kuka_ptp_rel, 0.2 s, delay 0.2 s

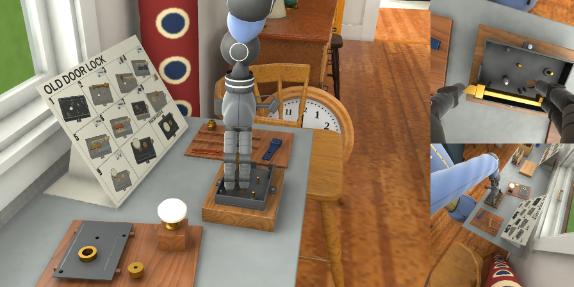R joints 111 34 -114 117 -71 10 86, 677 -135 73, 0 2 -100, 10 99 2, 121, tips 0 -74 177, 15 64 179, -15 76 177. Torso joints 580. Base. Camera 760 706 580, -4 -88 -47, -100 4 0

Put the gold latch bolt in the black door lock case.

PTP_REL {A1 -0.19, A2 0.02, A3 -0.06, A4 -0.03, A5 0.08, A6 -0.20, A7 -0.06}
GRIP(106.3)
